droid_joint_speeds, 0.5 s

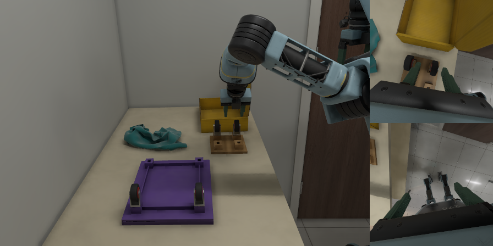R joints 132 3 -58 110 -65 115 -64, 299 12 319, 0 0 -100, 0 -100 0, 110. L joints 1 126 10 116 -74 27 10, 527 356 127, 45 -22 -86, -43 -90 0, 52. Torso joints 369. Base. Camera -468 979 581, 85 -35 -39, -40 -92 -5

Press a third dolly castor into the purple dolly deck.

[0.00, 0.00, 0.00, 0.00, 0.00, 0.00, 0.00, 0.00, -0.17, 0.16, 0.04, -0.01, -0.12, -0.21, 0.22, 0.52, 0.000, 0.000, 0.000, 0.000]
